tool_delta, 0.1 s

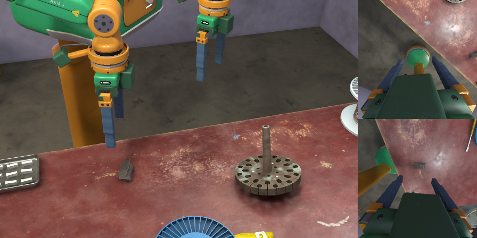R -119 520 631, -1 100 -1, -7 -1 -100, 80. L 77 506 833, 0 100 0, -50 0 -86, 80. Camera 641, 1 62 78, 100 -1 0

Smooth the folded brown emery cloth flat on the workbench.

done
